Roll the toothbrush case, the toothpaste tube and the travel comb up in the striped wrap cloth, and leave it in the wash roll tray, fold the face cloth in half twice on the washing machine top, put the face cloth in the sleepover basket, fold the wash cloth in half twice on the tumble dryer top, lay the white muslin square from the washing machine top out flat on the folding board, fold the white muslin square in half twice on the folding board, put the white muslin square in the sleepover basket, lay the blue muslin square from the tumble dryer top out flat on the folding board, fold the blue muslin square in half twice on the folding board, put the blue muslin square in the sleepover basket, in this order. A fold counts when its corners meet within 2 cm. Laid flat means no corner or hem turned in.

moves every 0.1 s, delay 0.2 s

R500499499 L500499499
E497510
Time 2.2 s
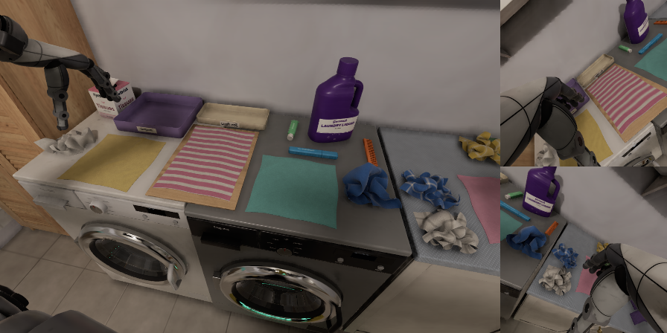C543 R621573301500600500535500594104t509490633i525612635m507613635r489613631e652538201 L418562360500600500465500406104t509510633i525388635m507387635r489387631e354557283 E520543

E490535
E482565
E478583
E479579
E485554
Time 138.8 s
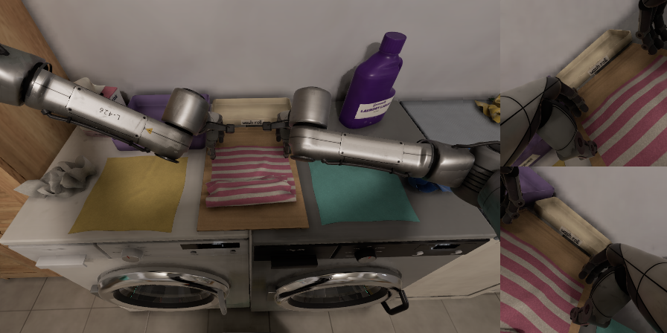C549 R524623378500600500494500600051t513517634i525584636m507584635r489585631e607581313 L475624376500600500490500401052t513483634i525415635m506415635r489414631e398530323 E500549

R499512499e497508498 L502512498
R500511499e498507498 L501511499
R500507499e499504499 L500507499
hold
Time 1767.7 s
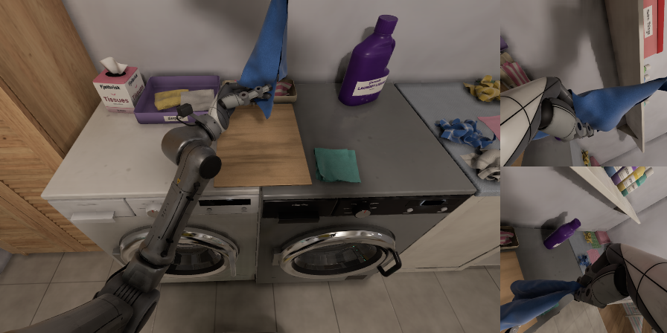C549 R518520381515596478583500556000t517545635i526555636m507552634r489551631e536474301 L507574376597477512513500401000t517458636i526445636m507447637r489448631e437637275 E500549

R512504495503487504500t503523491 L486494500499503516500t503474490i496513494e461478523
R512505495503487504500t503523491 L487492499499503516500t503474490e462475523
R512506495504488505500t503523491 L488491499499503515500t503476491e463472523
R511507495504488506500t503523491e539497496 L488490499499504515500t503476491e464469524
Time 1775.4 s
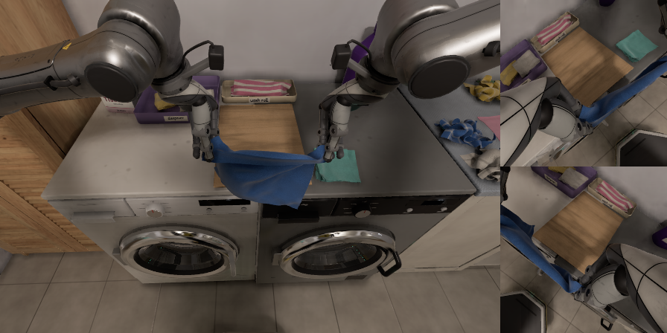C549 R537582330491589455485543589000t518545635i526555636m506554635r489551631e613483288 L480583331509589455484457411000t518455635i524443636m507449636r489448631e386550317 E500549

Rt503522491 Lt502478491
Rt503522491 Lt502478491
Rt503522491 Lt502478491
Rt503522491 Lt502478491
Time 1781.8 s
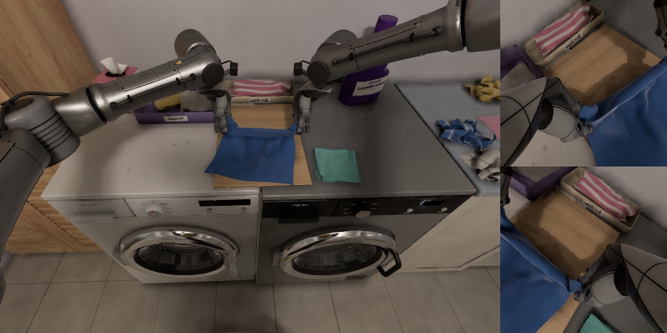C549 R536616389490589456485543589000t518545635i526555636m506554635r489551631e592518323 L481616389509589455484456411000t518455635i523444636m507449636r489448631e409566326 E500549

R500494518501500499500t503522491 L499494518t502478491
R500494518t503522491 L499494518t502478491
R500493518t503522491 L499494517t502478491
R500494516t503522491 L500494515t502478491
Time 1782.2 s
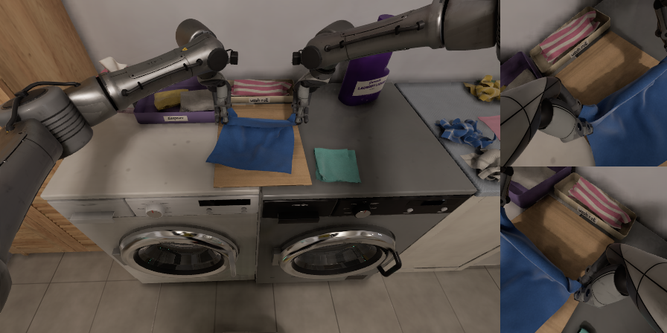C549 R536613397491589456486543589000t518545635i526555636m506554635r489551631e588521326 L481613398509589455484457411000t518455635i523444636m507449636r489448631e415563329 E500549

R500496508t503522491 L500497508t502478491
Rt503522491 L500498502t502478491
Rt503522491 Lt502478491
Rt503522491 Lt502478491
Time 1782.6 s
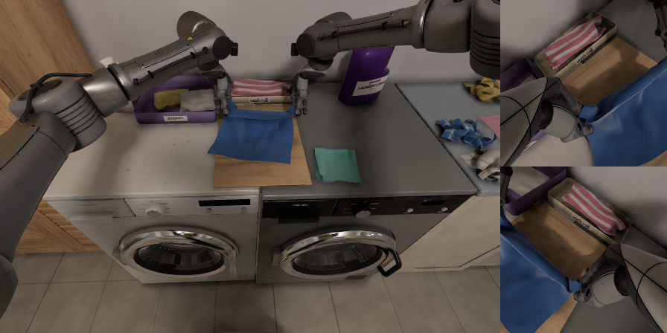C549 R536612404491589456486543589000t518545635i526555636m506554635r489551631e584525328 L481612404509589455484456411000t518455635i523444636m507449636r489448631e421561330 E500549

R500499499t503522491 Lt502478491
Rt503522491 Lt502478491
Rt503522491 Lt502478491
Rt503522491 L499499499t502478491
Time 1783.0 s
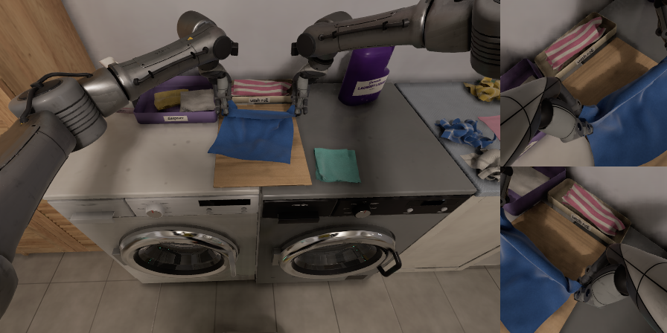C549 R536611404491590456486542590000t518545635i526555636m506554635r489551631e584525328 L481612404509589455484457411000t518455635i523444636m507449636r489448631e421561331 E500549

Rt503522491 Lt502478491
Rt503522491 L499499498t502478491
Rt503522491 Lt502478491
Rt503522491 Lt502478491
Rt503522491 Lt502478491
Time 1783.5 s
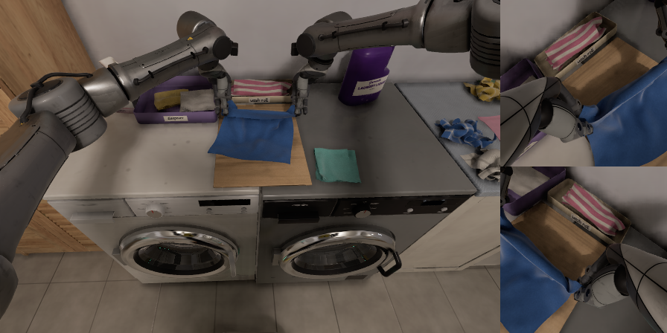C549 R536611404491590456486542590000t518545635i526555636m506554635r489551631e584525328 L481612404509589455484457411000t518455635i523444636m507449636r489448631e421561330 E500549

R498500498499502500500t503522491 L499500502499501500500t502478491
R496501497499505499500t503522491 L499501507499503501500t502478491
R495502496498507499500t503522491 L498502510498504501500t502478491
R495503496498508499500t503522491 L498503509498504502500t502478491
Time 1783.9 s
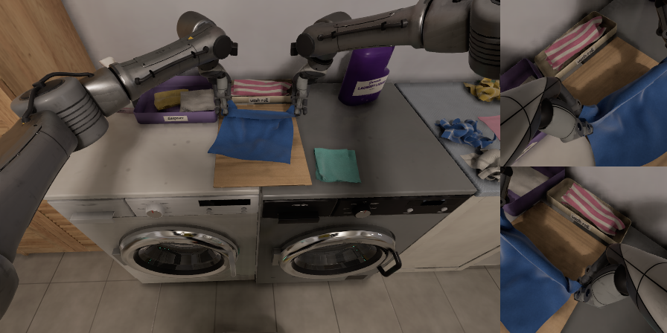C549 R536612404490589456488543589000t518545635i526555636m506554635r489551631e583525328 L481612405508589454483456412000t518455635i523444636m507449636r489448631e422561331 E500549

R494503495498508499500t503522491 L497501504499503502500t502478491
R494501494498507499500t503522491e489499502 L496499496499503502500t502478491
R494499490498506499500t503522491 L494498491498502502500t502478491
R495498487498504499500t503522491 L494497489498501502500t502478491
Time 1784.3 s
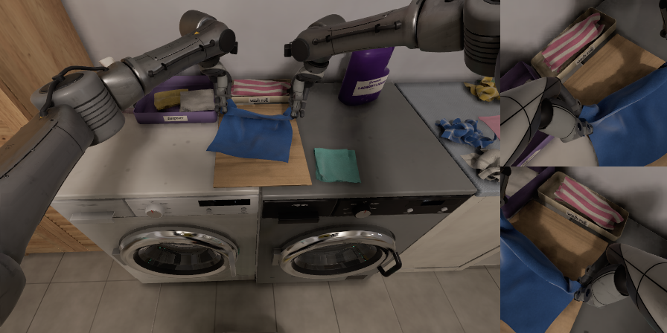C549 R533613402486588455498546589000t518545635i526555636m506553635r489551631e581524328 L480613408504587452479453414000t518455635i523444636m507449636r489448631e429559332 E500549

R496498486498504499500t503522491 L495497488498501501500t502478491
R496498486498504499500t503522491 L496498488497501501500t502478491
R495498486497503499500t503522491 L496499488497501502500t502478491e499497500
R495498486497503499500t503522491 L495500488498501502500t502478491
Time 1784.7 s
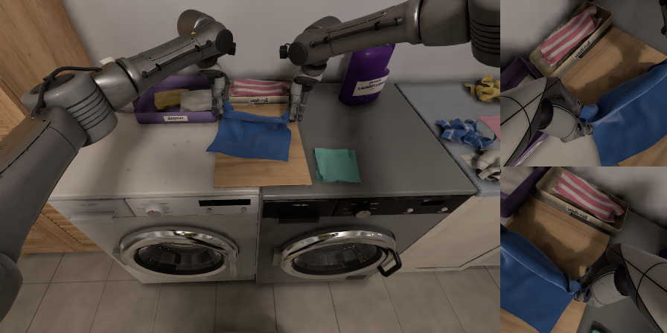C549 R531613398484587453505548587000t518545635i526555636m506553635r489551631e581521328 L478613404501586449479450416000t518455635i523444636m507449636r489448631e426559332 E500549

R495499486497503499500t503522491 L496502489498501501500t502478491
R495499486498503499500t503522491 L497504489t502478491
R496501487498502500500t503522491 L497504489498500500500t502478491
R496503487498501500500t503522491 L497504488498500500500t502478491
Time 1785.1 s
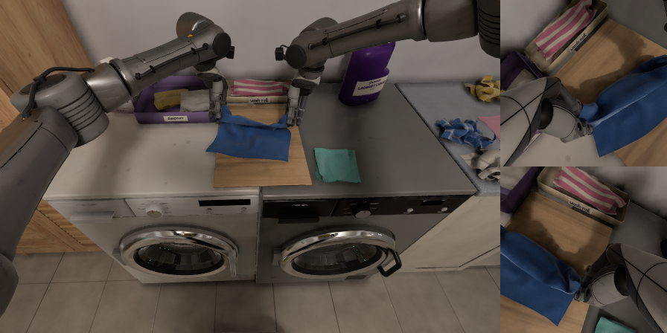C549 R529613392483585450510552585000t518545635i526555636m506553635r489551631e581518327 L476614400498584446479447418000t518455635i523444636m507449636r489448631e423559331 E500549

R496505486498500500500t503522491 L497504488t502478491
R497505486498500500500t503522491 L497504488498500500500t502478491
R497505486498500501500t503522491e498502501 L497504488t502478491
R497505487498500501500t503522491 L497505488498500500500t502478491
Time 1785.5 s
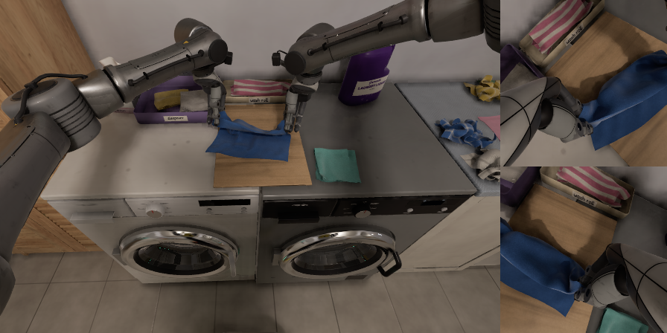C549 R528614387482584448511554584000t518545635i526555636m506553635r489551631e581516326 L475616396498583445479445419000t518455635i523444636m507449636r489448631e418561330 E500549

R497506488t503522491 L497506490t502478491
R498507488499500500500t503522491 L498507491t502478491
R498508488t503522491 L498507491t502478491
R498508489t503522491 L498508490t502478491
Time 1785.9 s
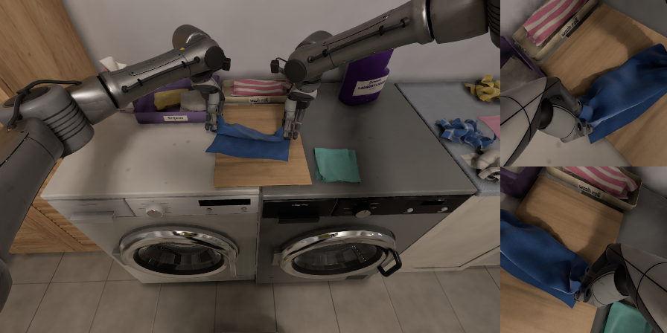C549 R526617382481582446510556582000t518545635i526555636m506553635r489551631e581515326 L474618392498582443479444420000t518455635i523444636m507449636r489448631e415563329 E500549

R499509489t503522491 L499508490t502478491
R499509489t503522491 L499507491t502478491
R499510490t503522491 L499507491t502478491
R498510490t503522491 L499508491t502478491
